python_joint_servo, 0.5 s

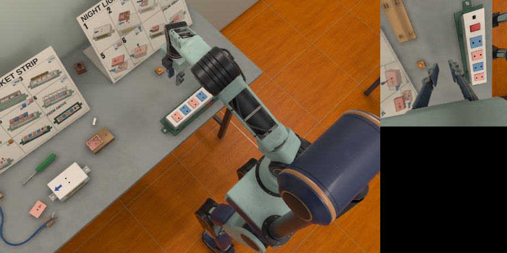R joints -19 46 -32 98 32 46 62, 543 -41 84, -1 0 -100, -100 1 1, 32. Torso joints 386. Base. Camera 26 489 1467, 23 -29 -93, -69 -72 6
arm.servo_j([-0.324, 0.805, -0.556, 1.710, 0.561, 0.800, 1.081])
arm.gripper.move(0.032)
torso.move(0.386)
base.move(0.000, 0.000, 0.000)

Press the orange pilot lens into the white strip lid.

arm.servo_j([-0.246, 1.000, -0.537, 1.340, 0.560, 0.953, 1.166])
